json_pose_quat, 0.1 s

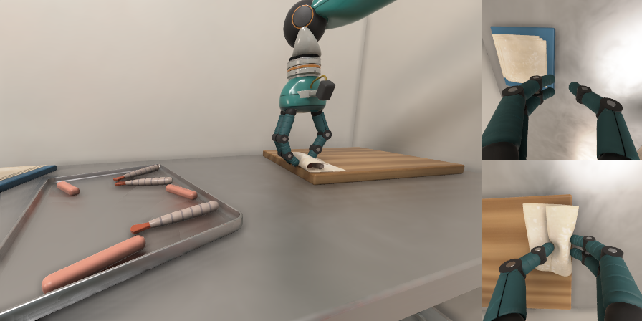R 502 -261 886, -1 -5 -100, 9 99 -5, 24, tips 0 -21 145, 12 20 147, -12 20 146. L 495 322 938, 24 0 -97, -97 1 -24, 21, tips 0 20 145, 12 -18 147, -12 -18 147. Base. Head -18 12. Camera 184 -29 957, 93 -30 -21, -31 -95 0
{"right": {"position": [0.502, -0.261, 0.886], "rotation": [0.005, -0.047, -0.999, 0.023], "gripper": 0.024, "thumb": [0.000, -0.021, 0.145], "index": [0.012, 0.020, 0.147], "middle": [-0.012, 0.020, 0.146]}, "left": {"position": [0.495, 0.322, 0.938], "rotation": [0.087, -0.698, 0.705, -0.085], "gripper": 0.021, "thumb": [0.000, 0.020, 0.145], "index": [0.012, -0.018, 0.147], "middle": [-0.012, -0.018, 0.147]}, "base": [0.000, 0.000, 0.000], "head": [-0.313, 0.209]}

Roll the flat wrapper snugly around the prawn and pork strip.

{"right": {"position": [0.502, -0.259, 0.886]}, "left": {"index": [0.012, -0.018, 0.146]}}
